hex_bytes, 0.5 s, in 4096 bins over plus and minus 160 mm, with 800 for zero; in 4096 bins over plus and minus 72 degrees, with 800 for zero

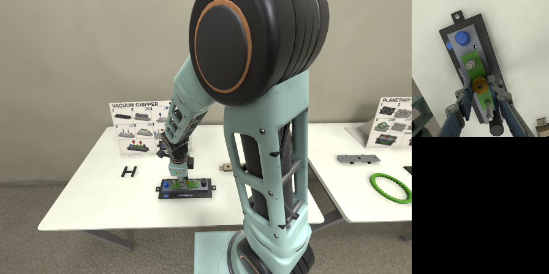R -97 597 308, 0 100 0, 7 0 100, 29. Base. Camera 676, 0 71 70, 100 0 0

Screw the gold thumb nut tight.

7FD7F78047FF802C64D04800800800
